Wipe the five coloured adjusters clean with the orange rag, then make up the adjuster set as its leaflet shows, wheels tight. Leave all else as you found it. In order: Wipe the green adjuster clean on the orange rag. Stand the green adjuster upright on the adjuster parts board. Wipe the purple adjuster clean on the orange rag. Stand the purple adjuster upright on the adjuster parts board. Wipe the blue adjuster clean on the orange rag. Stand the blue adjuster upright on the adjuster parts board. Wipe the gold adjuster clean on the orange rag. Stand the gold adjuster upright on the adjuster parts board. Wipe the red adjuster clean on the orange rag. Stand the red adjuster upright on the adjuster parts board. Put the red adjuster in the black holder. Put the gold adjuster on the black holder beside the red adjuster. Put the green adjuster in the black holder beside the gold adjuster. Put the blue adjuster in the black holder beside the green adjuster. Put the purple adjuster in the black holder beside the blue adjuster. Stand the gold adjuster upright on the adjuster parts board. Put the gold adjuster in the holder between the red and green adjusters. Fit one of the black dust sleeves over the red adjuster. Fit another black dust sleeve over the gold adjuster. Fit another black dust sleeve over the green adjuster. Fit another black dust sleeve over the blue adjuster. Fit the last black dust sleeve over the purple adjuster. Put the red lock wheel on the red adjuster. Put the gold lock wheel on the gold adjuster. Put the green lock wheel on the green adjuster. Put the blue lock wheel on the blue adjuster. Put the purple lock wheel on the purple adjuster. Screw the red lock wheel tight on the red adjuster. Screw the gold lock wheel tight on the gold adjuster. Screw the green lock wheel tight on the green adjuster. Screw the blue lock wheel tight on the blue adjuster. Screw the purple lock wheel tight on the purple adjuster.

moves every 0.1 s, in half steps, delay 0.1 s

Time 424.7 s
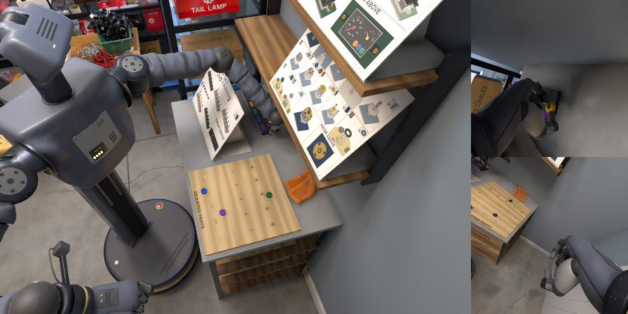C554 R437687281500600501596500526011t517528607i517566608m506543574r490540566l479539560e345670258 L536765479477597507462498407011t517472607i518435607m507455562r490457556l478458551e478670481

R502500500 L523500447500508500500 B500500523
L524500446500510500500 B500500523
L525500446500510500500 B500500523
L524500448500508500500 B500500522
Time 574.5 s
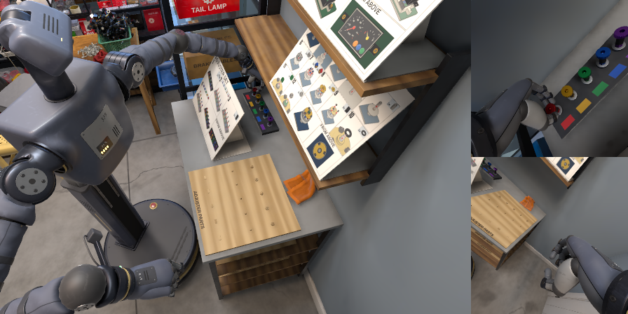C554 R451687290500600501592500538011t517528607i517566608m506543574r490540566l479539560e359665255 L517759542486599498401486494019t517470624i524438625m506435625r490457556l478459551e433674518

Lt500503500i500497500m500497500
Li500497500m500497500
hold
Lt499502500i500498500m500499500r500501502l500501502
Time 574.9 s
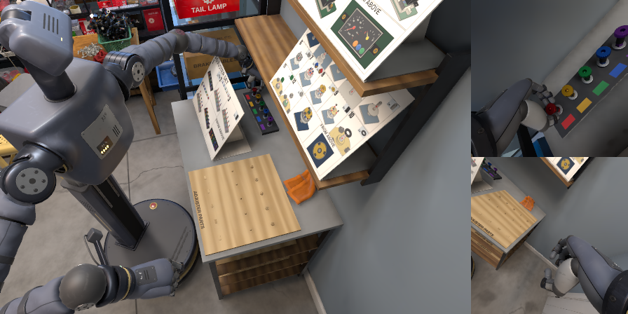C554 R451687290500600500592500539011t517528607i517566608m506543574r490540566l479539560e359665255 L517759543486599499401486494025t518473624i524435625m506431625r490457556l478459551e433674518

Lt498502500i500498500r500502506l500502505
Li500498501r500501504l500501504
Li500498501r500503504
Lr500502504l500500502
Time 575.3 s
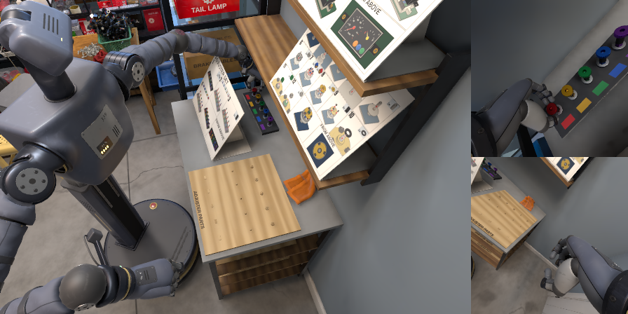C554 R451687290500600500592500539011t517528607i517566608m506543574r490540566l479539560e359665255 L517759542486599499401486494029t516475624i524432625m506431625r490459561l478460555e433674518

hold
hold
Lr500499502l501500502
hold
L497498501
